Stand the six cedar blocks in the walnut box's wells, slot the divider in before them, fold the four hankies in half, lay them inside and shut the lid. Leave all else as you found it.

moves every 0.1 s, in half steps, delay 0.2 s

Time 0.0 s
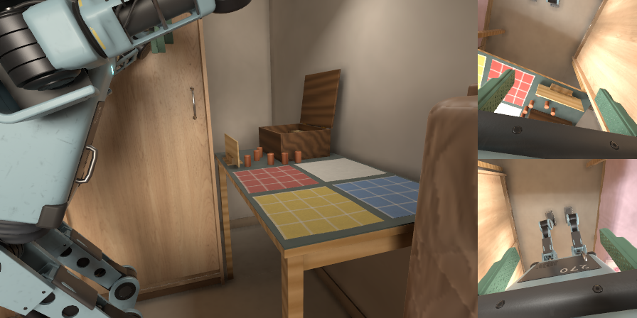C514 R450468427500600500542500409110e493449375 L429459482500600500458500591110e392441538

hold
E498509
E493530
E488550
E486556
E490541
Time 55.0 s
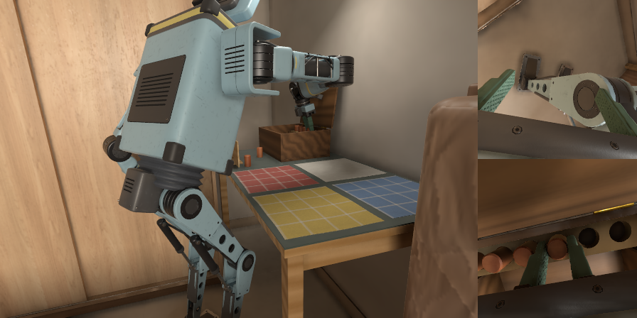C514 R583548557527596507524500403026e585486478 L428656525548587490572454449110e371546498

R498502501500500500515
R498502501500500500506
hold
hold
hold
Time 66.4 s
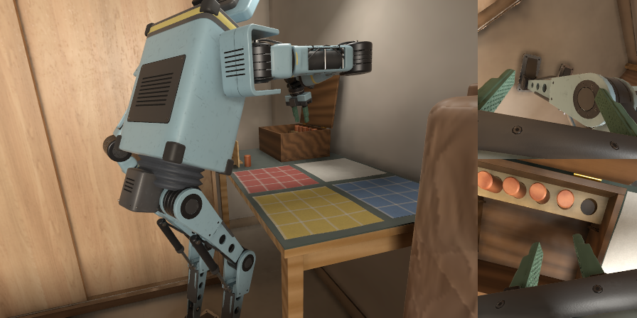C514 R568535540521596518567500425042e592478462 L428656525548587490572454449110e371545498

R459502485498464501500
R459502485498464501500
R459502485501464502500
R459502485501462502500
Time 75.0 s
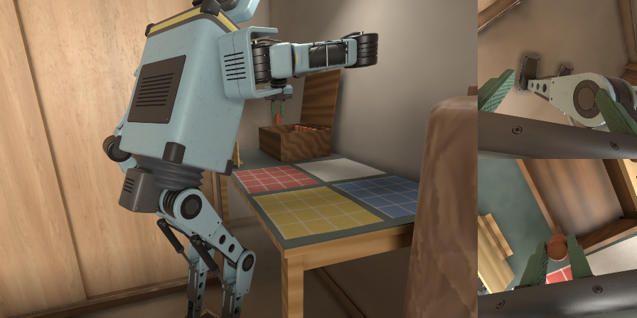C514 R538526527500596528600500500026e593473457 L428656525548587490572454449110e371546498

R540502508500536500500
R540504508500536500500e501494492
R540502508500536500500
R540500508500536500500
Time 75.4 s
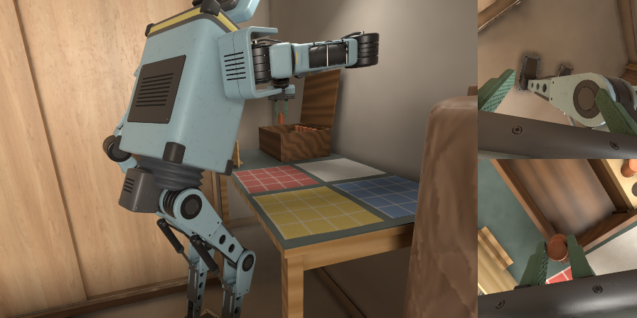C514 R544526528505596527599500483026e593473456 L428656525548587490572454449110e371546498

R541502505500536500500
R542502507502536499500
R540502508502536499500
R540500508500536500500
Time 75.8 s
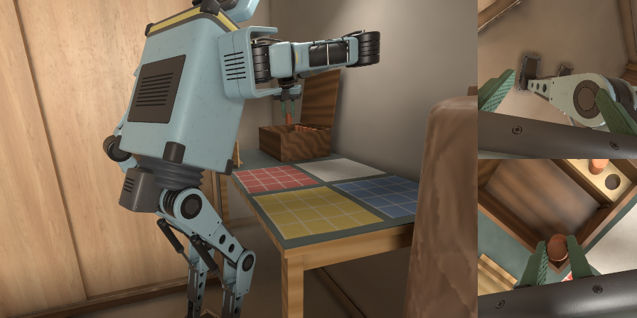C514 R552527529511596525590500457026e594473455 L428656525548587490572454449110e371546498

R540500508500534500500
R539500506500534500500
R539500506499536498500
R537498507499536498500
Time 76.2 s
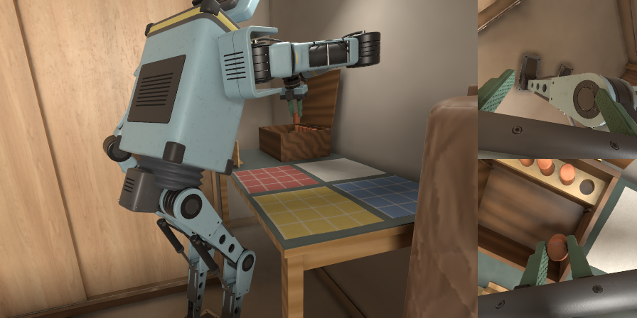C514 R561527531518596522576501435026e594473455 L428656525548587490572454449110e371546498

R536498506500536500500
R540500503500536500500e500496503
R541500505502536499500e500496503
R539500506502534499500e497496510
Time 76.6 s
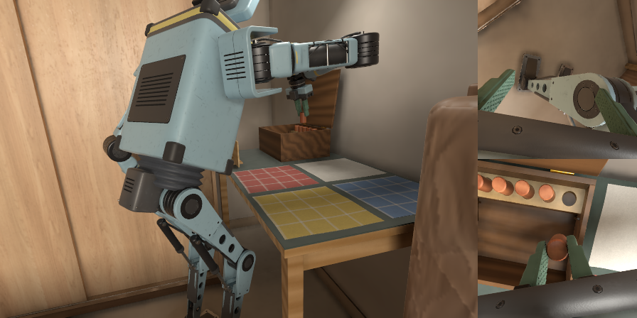C514 R569527532523596515556500417026e593473456 L428656525548587490572454449110e371546498

R537500507500534500500
R539506506500532500500
R547530508500520500500
R554556506500508500500
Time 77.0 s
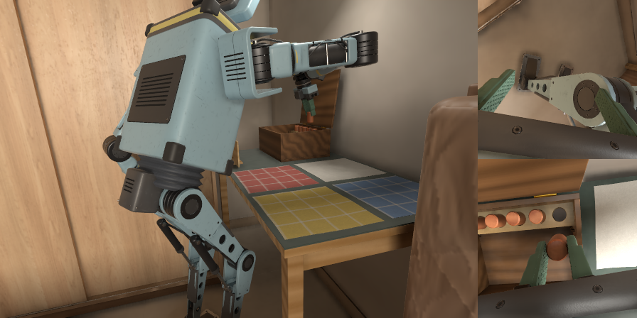C514 R578527533526596509532500405026e593473457 L428657525548587490572454449110e371546498

R538556505
R517542503
R504534502
R502532503
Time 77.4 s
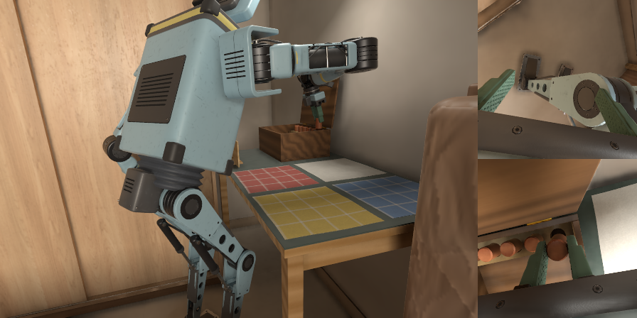C514 R588536535527596506523500403026e593477457 L428656525548587490572454449110e371546498

R501520502
R500508500
hold
hold
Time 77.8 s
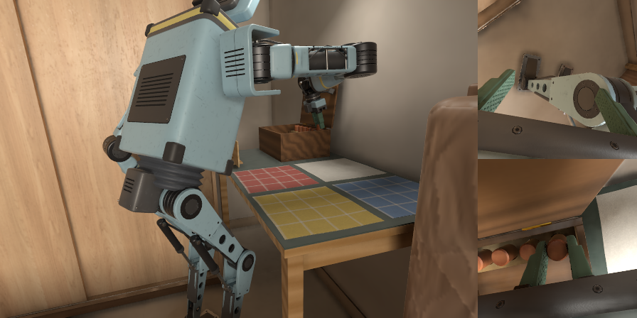C514 R588542535527596507523500403026e593480458 L428656525548587490572454449110e371546498

R500504503
R501510504
R502514503498500501500
R501514502
R500514500
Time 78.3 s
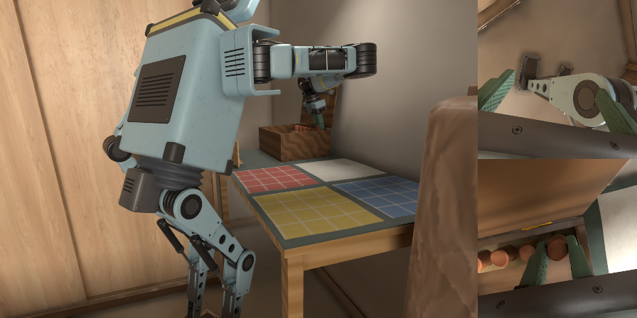C514 R588544536527596507523500403026e593481458 L428656525548587490572454449110e371546498

R503518500
R503516500
R503514500
hold
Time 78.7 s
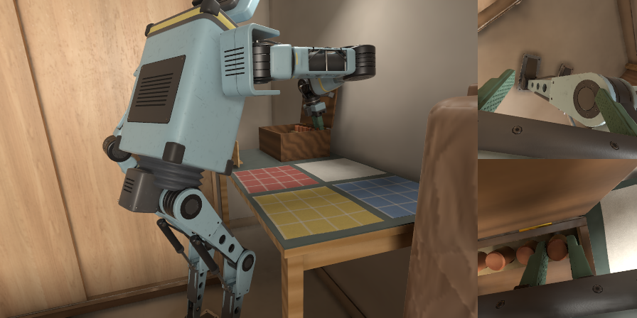C514 R588547536526596506524500403026e593482459 L428657525548587490572454449110e371546498

hold
hold
R503500500500500497514
R503500500500500497506
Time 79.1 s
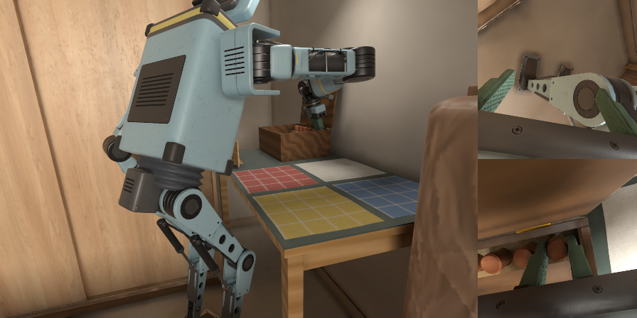C514 R588548536526596506523500403026e593483459 L428656525548587490572454449110e371546498

hold
hold
hold
hold
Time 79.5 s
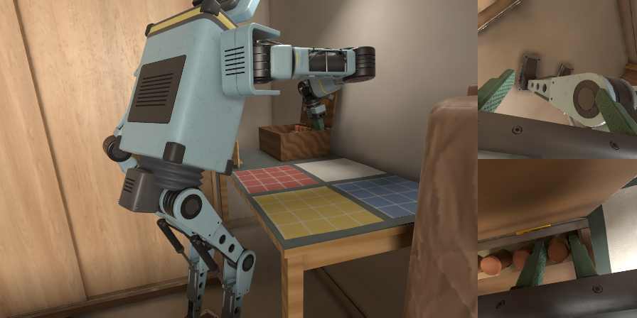C514 R589548536527596506523500403032e593483459 L428656525548587490572454449110e371546498

R500476500
R498452501
R496448501
R490458497
R489460495e500476497
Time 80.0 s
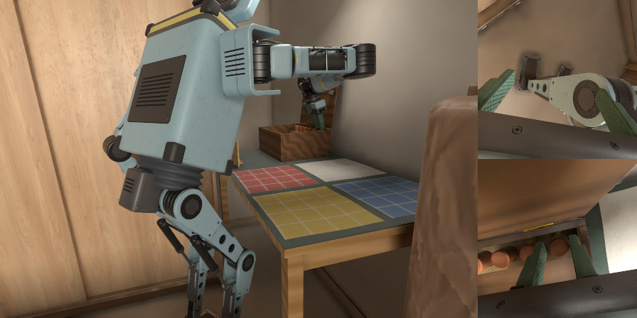C514 R588542536527596506523500403032e593481458 L428656525548587490572454449110e371546498

R484464495501502502494e498474501
R462480495501514504500e497488510
R439494497502528506500
R426502497502534506500
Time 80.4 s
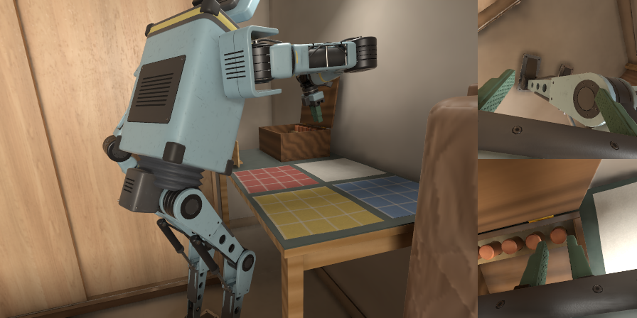C514 R585534535527596506522500402026e593476458 L428656525548587490572454449110e371546498

R426500497504534505500
R428502496504534505500
R428504496505534506500
R426502494505534506500
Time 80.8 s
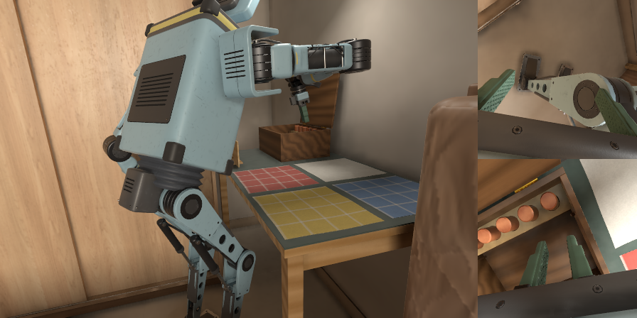C514 R570534534524597502497503400026e592477463 L428656525548587490572454449110e371546498

R428500496503536508500
R426500497503536508500
R427502498504534505500
R427502498504534505500
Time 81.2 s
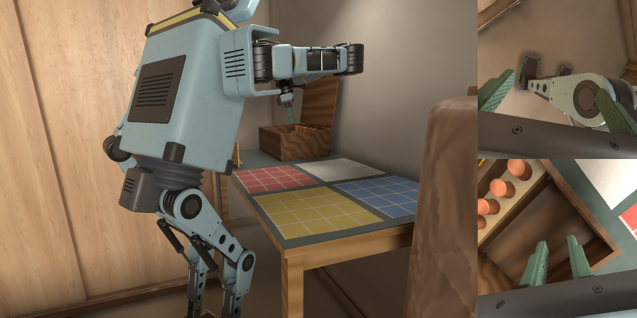C514 R554534533519598499471505404026e589478470 L428656525548587490572454449110e371546498

R426500497503534508500e479500540
R428500496503534508500
R430502496505534506500
R428502496505534506500
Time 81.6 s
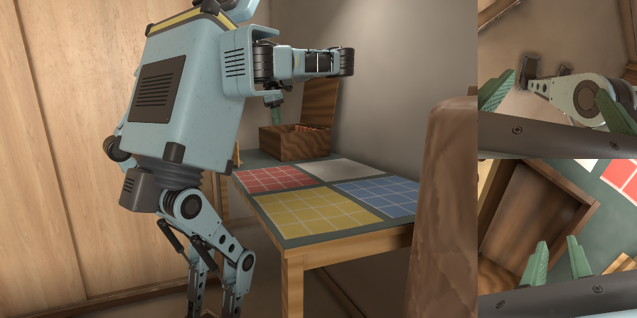C514 R538534533515599498448506415026e585479479 L428657525548587490572454449110e371546498

R424502498504534505500
R424500498504536505500
R424500498503536508500
R426500500503534508500
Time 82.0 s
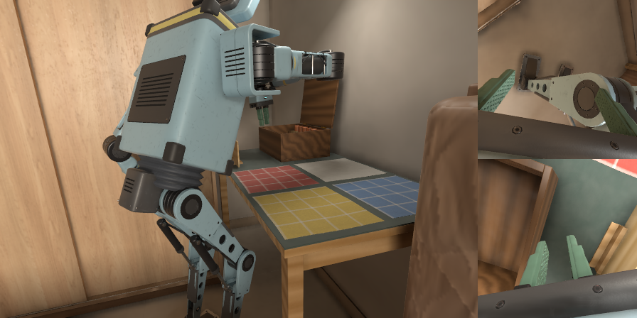C514 R522535532510599498428506431026e580481487 L428656525548587490572454449110e371546498

R427500501505534506500
R427500501505534506500
R427502498505534506500
R426502497505534506500
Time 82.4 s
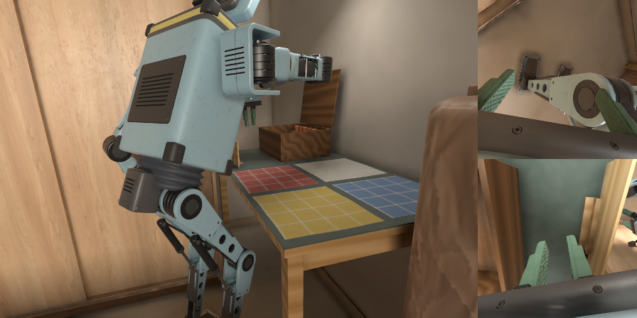C514 R506535532505600499412504452026e573483496 L428656525548587490572454449110e371546498

R429504497502532506500
R444516498501520504500
R463530497501508502500
R473536497
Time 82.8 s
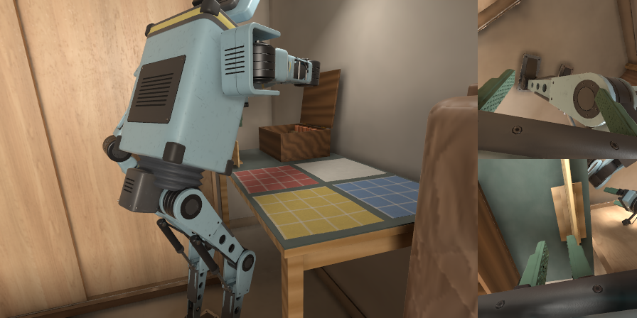C514 R491535532501600500403501474026e564485504 L428656525548587490572454449110e371546498

R473534497
R482520499
hold
hold
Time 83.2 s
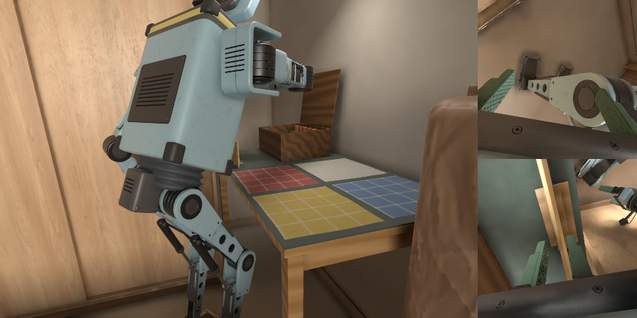C514 R485543531501600500403501476026e559489508 L428656525548587490572454449110e371546498

hold
R501512502
R501522502
R503526500
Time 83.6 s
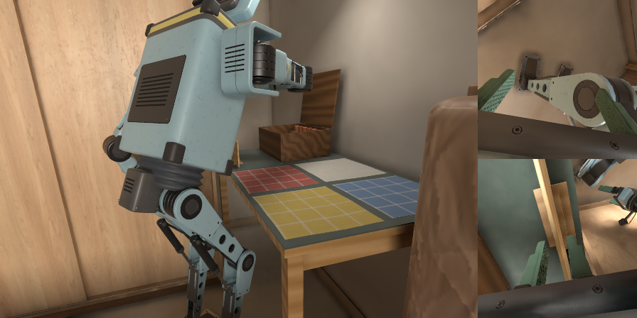C514 R485543531500600501403501476026e558489508 L428656525548587490572454449110e371546498

R503526500
R500526500
R500526500
R498516501
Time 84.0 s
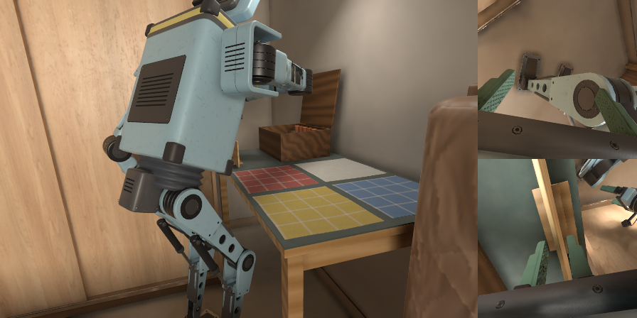C514 R485549531500600501403501476026e559492507 L428656525548587490572454449110e371546498

hold
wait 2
R502500499500500500474
hold
R500500500
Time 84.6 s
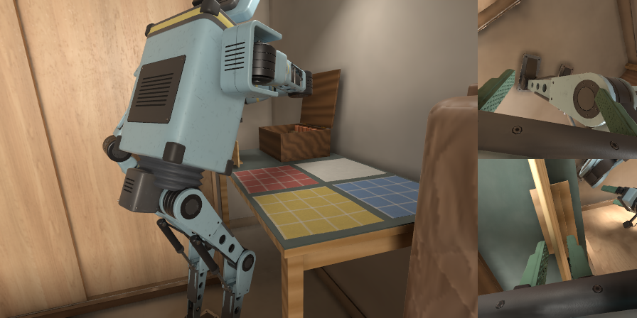C514 R485551531500600501403501476026e558494507 L428656525548587490572454449110e371546498

hold
hold
hold
hold
